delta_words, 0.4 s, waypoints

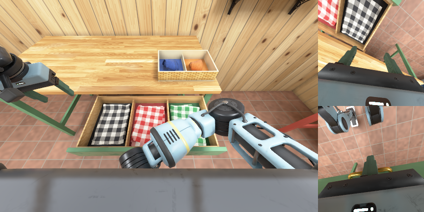R -65 536 35, 0 100 0, -100 0 -1, 0. L -367 291 250, -1 98 21, -95 5 -30, 80. Base. Head 0 55. Camera 1245, 0 82 57, 100 0 0

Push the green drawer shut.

R left 1 up 2 away 6 open 1 L right 0 B500500500
